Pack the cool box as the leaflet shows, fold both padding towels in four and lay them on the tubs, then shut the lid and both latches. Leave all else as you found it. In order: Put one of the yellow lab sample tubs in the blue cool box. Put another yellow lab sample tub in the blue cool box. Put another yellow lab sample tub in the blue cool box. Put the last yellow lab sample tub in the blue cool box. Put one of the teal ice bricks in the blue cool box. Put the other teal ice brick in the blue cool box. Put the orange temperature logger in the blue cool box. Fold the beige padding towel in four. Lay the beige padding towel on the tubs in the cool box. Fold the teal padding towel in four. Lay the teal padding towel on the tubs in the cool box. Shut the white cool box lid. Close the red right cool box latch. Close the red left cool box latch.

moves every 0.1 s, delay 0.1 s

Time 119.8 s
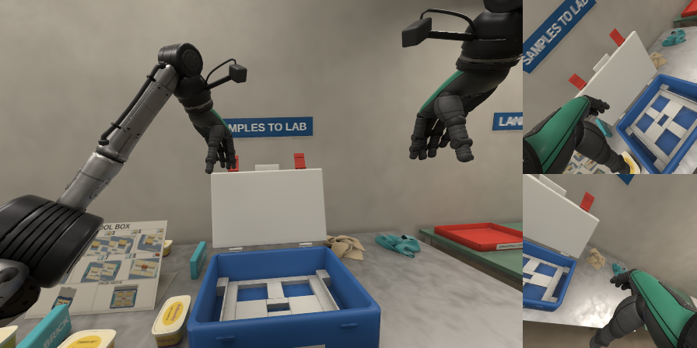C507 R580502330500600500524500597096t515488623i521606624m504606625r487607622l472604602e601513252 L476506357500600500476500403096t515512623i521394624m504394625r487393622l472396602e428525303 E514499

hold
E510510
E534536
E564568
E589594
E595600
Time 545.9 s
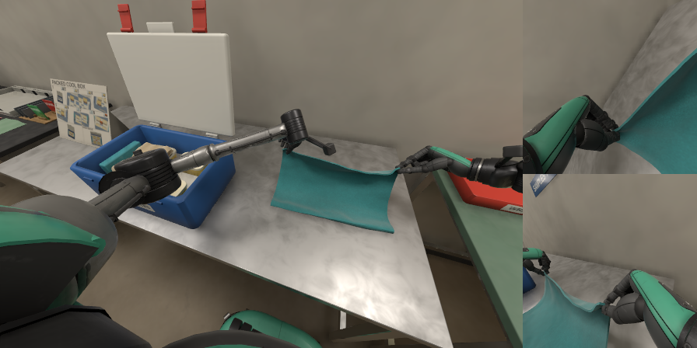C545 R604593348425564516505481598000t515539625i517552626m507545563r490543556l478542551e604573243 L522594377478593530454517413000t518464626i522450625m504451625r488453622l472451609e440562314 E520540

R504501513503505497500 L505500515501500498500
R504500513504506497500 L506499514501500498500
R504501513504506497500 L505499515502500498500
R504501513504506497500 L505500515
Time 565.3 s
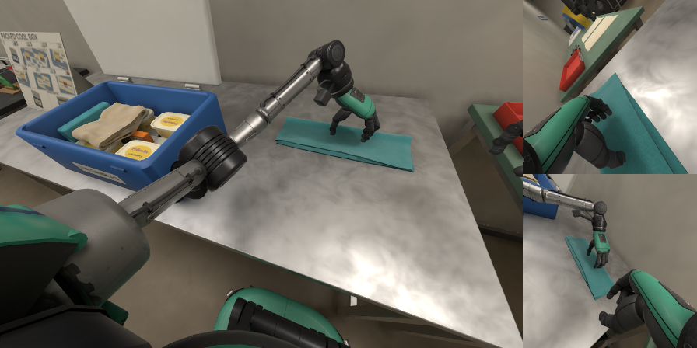C552 R596557298487598514473483595014t515526625i515568626m507543574r490540566l478539560e619555196 L558587353505599511407501537070t515496624i521411625m504411625r487410622l473411609e474557306 E520540

L499504503497500500500
L500504502
L501504501500500500500
L500504500
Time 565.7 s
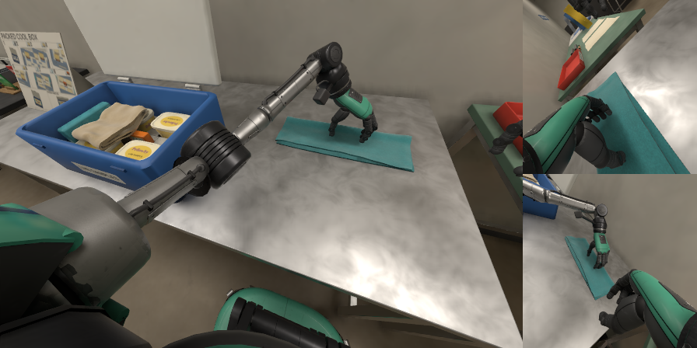C552 R596557298488598515473483595014t515526625i515568626m507543574r490540566l478539560e619555196 L558588354505600507407502537070t515496624i521411625m504411625r487410622l473411609e476555306 E520540

L499503500
L499503500
L500504500
L500504500
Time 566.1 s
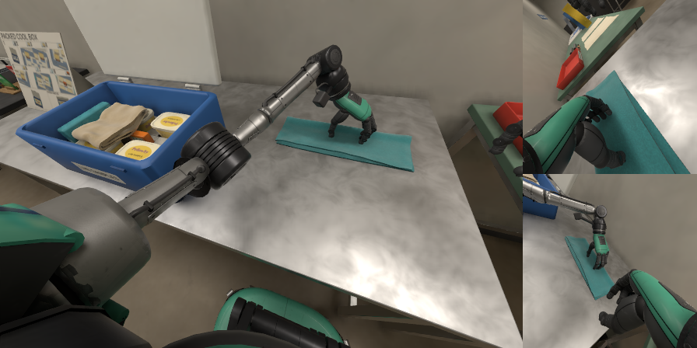C552 R596557298487598515473483595014t515526625i515568626m507543574r490540566l478539560e619555196 L558590354505600508407502537070t515496624i521411625m504411625r487410622l473411609e476555306 E520540

L499504500
L499504500
L499505501
L500500500
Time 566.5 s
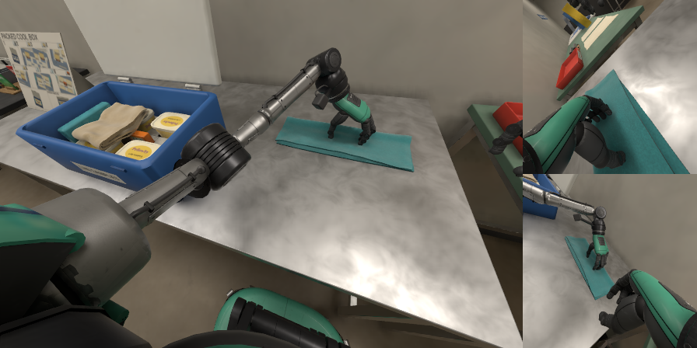C552 R596557298487598515473483595014t515526625i515568626m507543574r490540566l478539560e619555196 L558591354505600508407502537070t515496624i521411625m504411625r487410622l473411609e476556306 E520540

L500499500
Li500499500m500499500
hold
Lt501500501
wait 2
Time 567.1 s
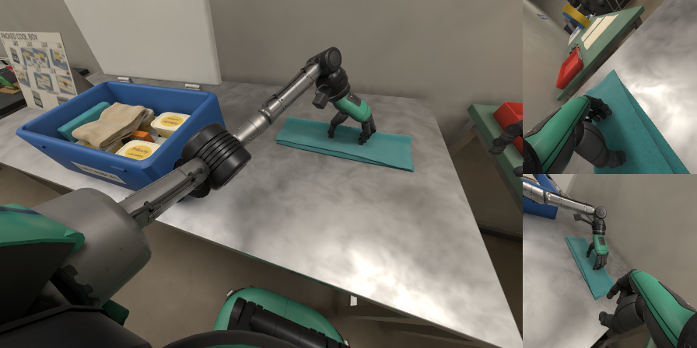C552 R596557298487598515473483595014t515526625i515568626m507543574r490540566l478539560e619555196 L558591354505600508407502537070t515495625i521411625m504411625r487410622l473411609e476555305 E520540

L500502500
L500503500t500499500i500502500m500501500r500504500l500502500
Lt500494500i500504500m500502500r500506500l500503500
L500503500t500489500i500506500m500503500
L500504501i500506500m500503500l499500499
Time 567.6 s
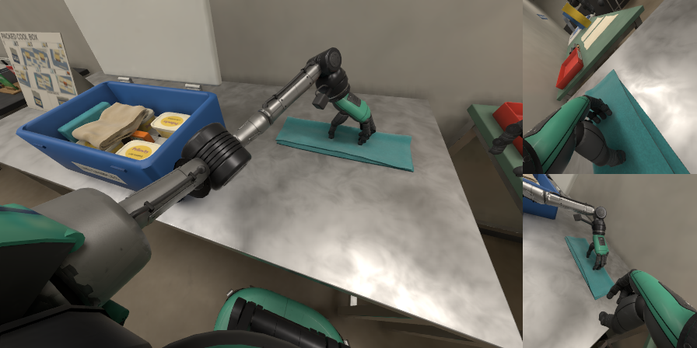C552 R596557298487598515473483595014t515526625i515568626m507543574r490540566l478539560e619555196 L558591354505600508407502537067t515494625i521412625m504412625r487415622l474416611e476555306 E520540

Lt501494500m500503500r500503500l499500499
L499504500t501497499i500504500m500504500r500505500l499501498
Lt501499499m500504500r500505500l499502498
Li500503500r500504500l499502498
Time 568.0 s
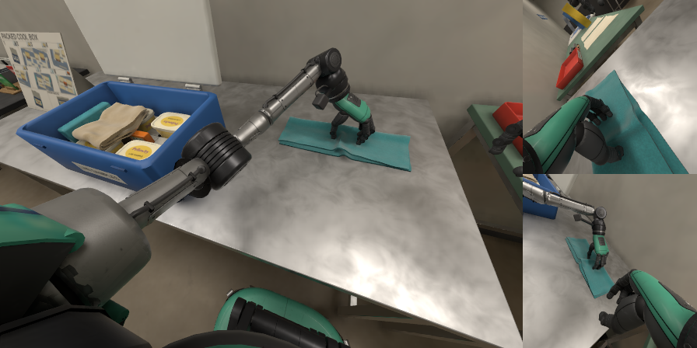C552 R596557298487598515473483595014t515526625i515568626m507543574r490540566l478539560e619555196 L558591355505600508407502537057t514487625i521417625m504416625r487419622l473419611e476555306 E520540

Li500503500m500503500r500504500l499502499
hold
Lt501500500l500502500
Li500502500m500502500r500502500
Lt501498500i500503500m500502500
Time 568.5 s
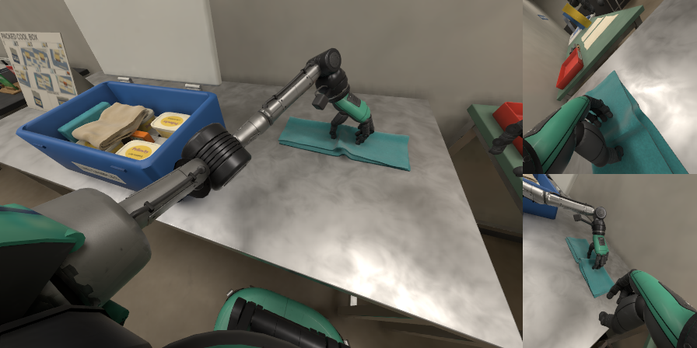C552 R596557298487598515473483595014t515526625i515568626m507543574r490540566l478539560e619555196 L558591354505600508407502537055t514488624i521418625m504419625r487425622l472423609e476556305 E520540

Lt501493500i500505500m500503500
Lt501489500i500507500m500504500l500501500
L499505500t501489499i500507499m500504499r500501499
Lt501491499i500507499m500505499r500503499l500503500
Lt501493499i500507499m500505499r500504500l500504500
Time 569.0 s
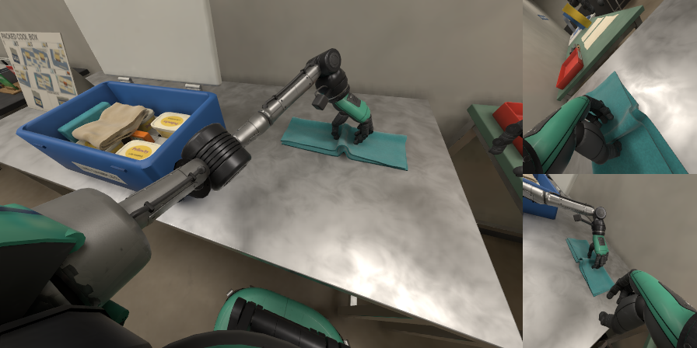C552 R596557298487598515473483595014t515526625i515568626m507543574r490540566l478539560e619555196 L558591354505600508407502537041t515479624i521424625m504423625r487426622l472423609e476556306 E520540

L499504501t501494499r500504500l500504500
Li500505500m500504500r500503500l500504500
Lt501496500i500504500r500503500
L500505500t500496500i500504500m500503500l500503500
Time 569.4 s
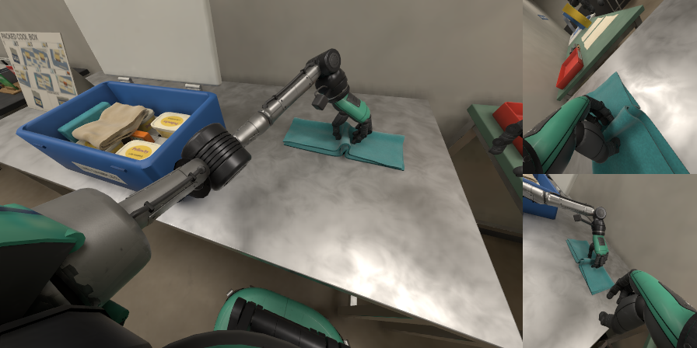C552 R596557298487598515473483595014t515526625i515568626m507543574r490540566l478539560e619555196 L558591355505600508407502537030t515474623i521429624m504427624r487430621l472428609e476556306 E520540

Lt500496500i500504500m500503500r500503500l500503500
Lt500496500i500504500m500503500r500503500
Lt501496500i500504500m500503501r500503500l500503500
Li500504500m500503501
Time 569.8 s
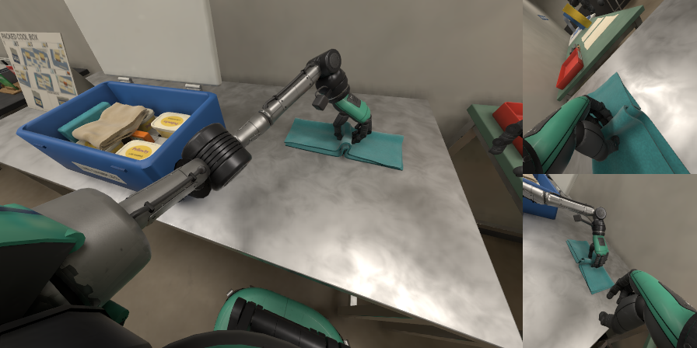C552 R596557298487598515473483595014t515526625i515568626m507543574r490540566l478539560e619555196 L558591354505600508407502537024t515470623i521432625m504430624r487434621l472432609e476556306 E520540

Lt501496499i500505499m500504500r500503500l500503500
Lt500496499r500503500l500503500
Lt500496499i500505499m500503499r500503500
hold
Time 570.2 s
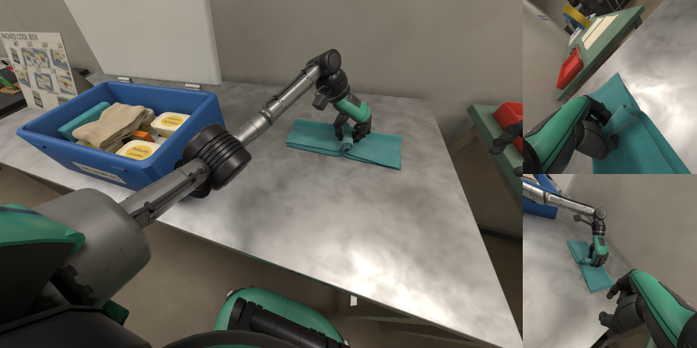C552 R596557298487598515473483595014t515526625i515568626m507543574r490540566l478539560e619555196 L558591354505600508407502537018t515468622i521435624m504434625r487437622l472435609e476556305 E520540

Lt500497500i500503500m500502500
Lr500501500l501501500
Lt501497500i500503500m500502500
Lm500503500r500502500l500502500
Lt500496500i500504500l500502500
Lm500503500r500502500l500502500
Lt500496499i500504499r500502500l500502500
Lt500495499i500505499m500503500r500502500l500503500
Lm500503499r500502500
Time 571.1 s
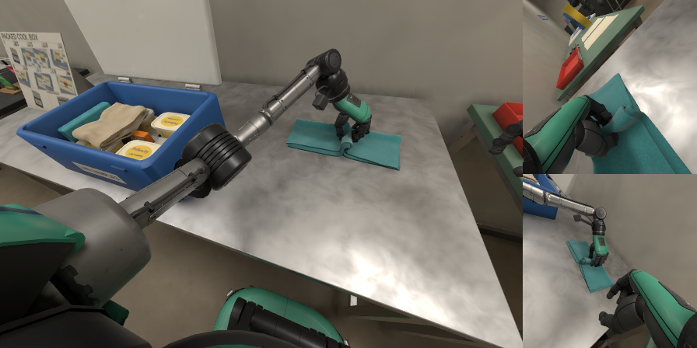C552 R596557298487598515473483595014t515526625i515568626m507543574r490540566l478539560e619555196 L558591354505600508407502537012t515465623i520438625m504437625r488441622l473439609e476556306 E520540

hold
Lt501495498i500505499m501503499r500502500l500501500
Lt501492497i500507498m501504499
Lt502484494i500511497m501506498
Lt502481493i500512496m500506498
Lt502481493
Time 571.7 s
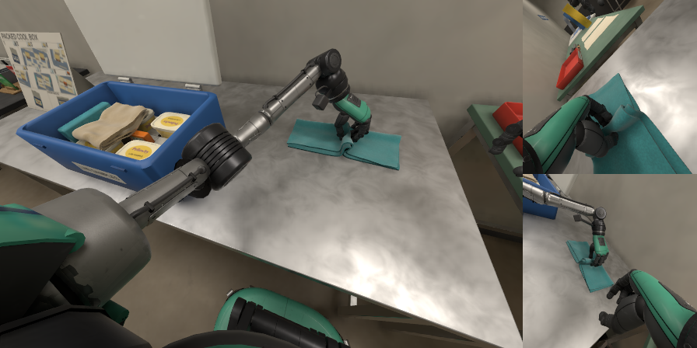C552 R596557298487598515473483595014t515526625i515568626m507543574r490540566l478539560e619555196 L558591354505600508407502537008t516463623i521440625m504440624r488444622l472442609e476556305 E520540

Lt502481492i499512496m500506498l500501500
Lt502481492r500501500
Li499513496
Lt502481492m500506498l500501500
Lm500507498r500501500
Lt502480492l500501500
L499502500i500514496r500501500
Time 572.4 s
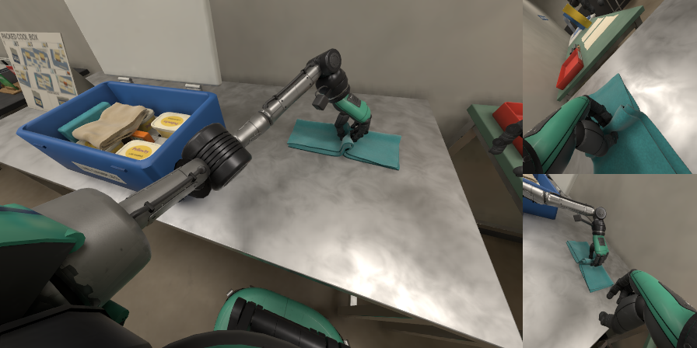C552 R596557298487598515473482595014t515526625i515568626m507543574r490540566l478539560e619555196 L558591354505600508407502537007t516463623i520440625m504441625r487445622l472443609e476556306 E520540

L499498500r500501500l500501500
L499492499501500502500i500514495m501507497r500502500e495495504
L498486499502500502500t502478491i499514494l500502500e494493505
L498482498m500507497e495494504
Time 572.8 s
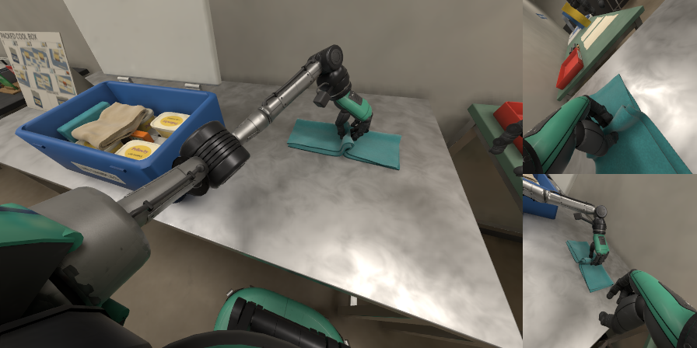C552 R596557298487598514473483595014t515526625i515568626m507543574r490540566l478539560e619555196 L558589354504600509407500537007t516463623i521441625m504442625r487446622l472444609e475555306 E520540

L498481497501499500500i499514495e496496503
L498481496501499500500
L498481497502500500500
L497482497r500501500
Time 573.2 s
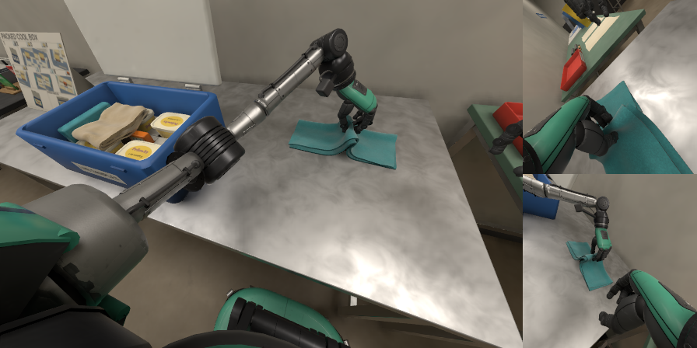C552 R596557298487598515473483595014t515526625i515568626m507543574r490540566l478539560e619555196 L557581353503599511407499537006t516463623i520441625m503442625r487447622l472446609e473553307 E520540

L498481497501500499500
L498481497501500499500
L498482496
L498482495502500500500
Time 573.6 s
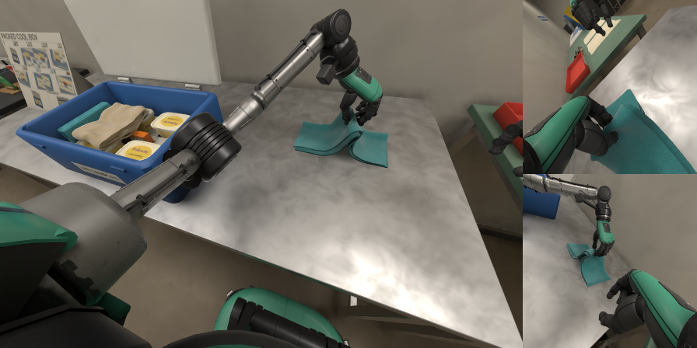C552 R596557298487598514473483595014t515526625i515568626m507543574r490540566l478539560e619555196 L556574352504599513407499537006t516463623i520441626m503442625r487447622l472446609e472552308 E520540

L498481495
L497481495502500499500
L496482495
L497486495m501507497
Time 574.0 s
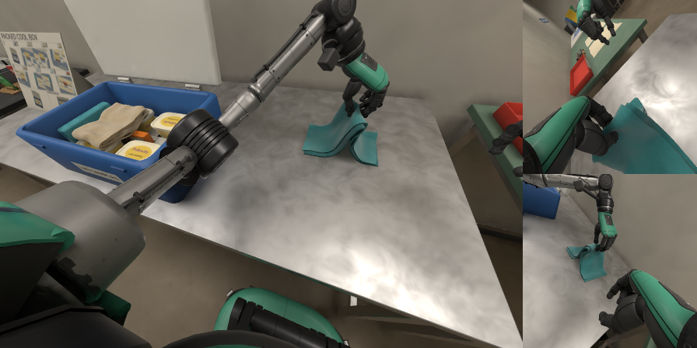C552 R596557298487598515473483595014t515526625i515568626m507543574r490540566l478539560e619555196 L555566350505599515407499537006t516463623i520441626m503442625r487447622l472446609e470551309 E520540

L498490496i500515494
L499495498
L500498499501500500500
hold
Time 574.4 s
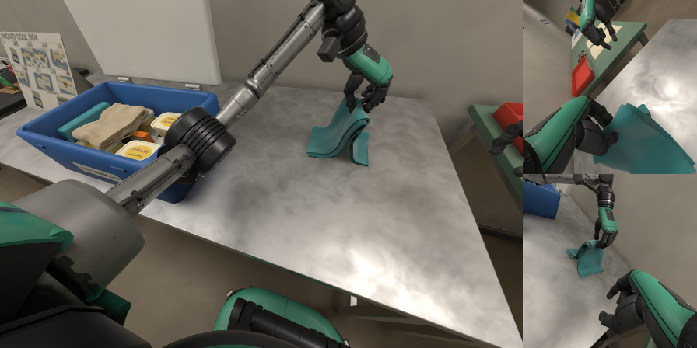C552 R596557298487598514473483595014t515526625i515568626m507543574r490540566l478539560e619555196 L554563349505599515407499537006t516463623i521441625m504442625r487447622l472446609e470550310 E520540

hold
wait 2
R500499500 L500499500
R500494499e500496500 L501494499e502495498
R499486499e499489499 L501485498e503487495
